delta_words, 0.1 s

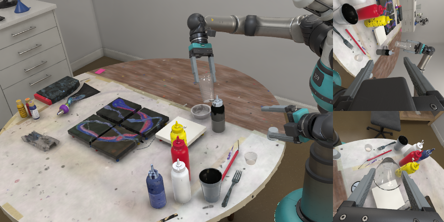R 69 675 1220, 5 73 -68, -88 -28 -38, 62. L 227 648 881, -49 41 77, -22 -91 34, 72. Camera 1702, -6 55 84, 99 11 0

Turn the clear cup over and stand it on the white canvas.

R left 17 down 2 away 4 tipaway 8 cw 2 tipright 1 close 4 L right 0
